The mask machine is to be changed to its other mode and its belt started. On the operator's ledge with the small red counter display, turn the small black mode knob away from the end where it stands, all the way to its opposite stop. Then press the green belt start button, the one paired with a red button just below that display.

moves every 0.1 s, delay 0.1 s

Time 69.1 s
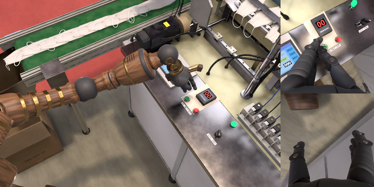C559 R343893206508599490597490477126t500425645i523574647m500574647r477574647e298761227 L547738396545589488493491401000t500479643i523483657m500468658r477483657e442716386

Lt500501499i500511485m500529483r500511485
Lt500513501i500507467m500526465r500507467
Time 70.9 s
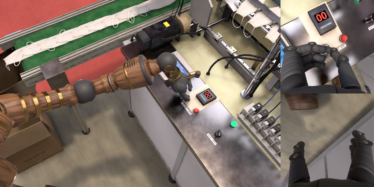C559 R343893206508599490597490477126t500425645i523574647m500574647r477574647e298761227 L547749397545589489494491401000t500500645i523489608m500489609r477489608e440720386

L499505500
L500504501500500500500
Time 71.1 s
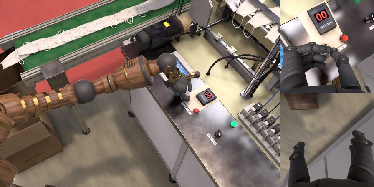C559 R343893206508599490597490477126t500425645i523574647m500574647r477574647e298761227 L547750397545589489493491401000t500500645i523489608m500489609r477489608e439720386

L500500501
L500496501
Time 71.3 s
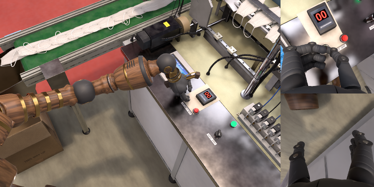C559 R343893206508599490597490477126t500425645i523574647m500574647r477574647e298761227 L547750397545588489493491401000t500500645i523489608m500489609r477489608e439721386

L500490501
L498484500
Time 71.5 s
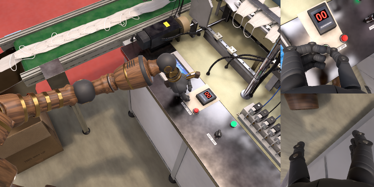C559 R343893206508599490597490477126t500425645i523574647m500574647r477574647e298761227 L547749397545589489493491401000t500500645i523489608m500489609r477489608e439720386

L494473498
L489464496
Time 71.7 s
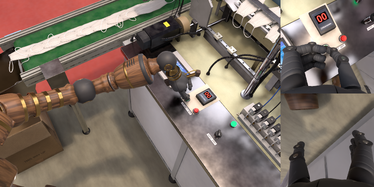C559 R343893206508599490597490477126t500425645i523574647m500574647r477574647e298761227 L546746397545589489494491401000t500500645i523489608m500489609r477489608e439719386

L482462493
L475466492
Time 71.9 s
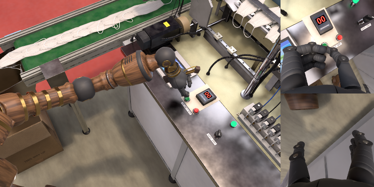C559 R343893206508599490597490477126t500425645i523574647m500574647r477574647e298761227 L543736396545588489494491401000t500500645i523489608m500489609r477489608e438718390

L469473491
L467479490
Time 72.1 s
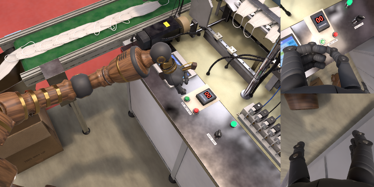C559 R343893206508599490597490477126t500425645i523574647m500574647r477574647e298761227 L539731394545588489494491401000t500500645i523489608m500489609r477489608e436718392

L474487491
L483493493
